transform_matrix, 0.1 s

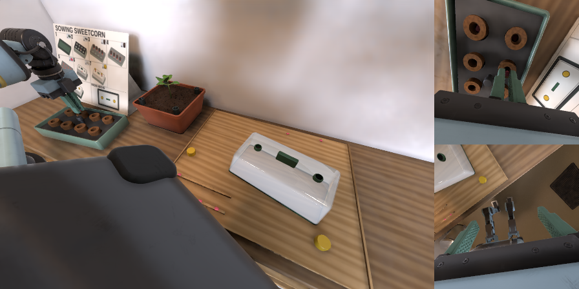R 339 -137 271, 0 0 -100, 0 -100 0, 110. L 167 765 73, 0 1 -100, 86 51 0, 8. Base. Head 46 48. Camera 193 57 412, 47 48 -74, 72 -70 0
right matrix: 1.000 -0.001 0.000 0.339 -0.001 -1.000 0.000 -0.137 0.000 0.000 -1.000 0.271; gripper: 0.110
left matrix: -0.509 0.861 0.000 0.167 0.861 0.509 0.005 0.765 0.005 0.003 -1.000 0.073; gripper: 0.008
base: 0.000 0.000 0.000
head: 0.798 0.831

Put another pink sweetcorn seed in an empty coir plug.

left matrix: -0.509 0.861 0.000 0.168 0.861 0.509 0.005 0.766 0.004 0.003 -1.000 0.070
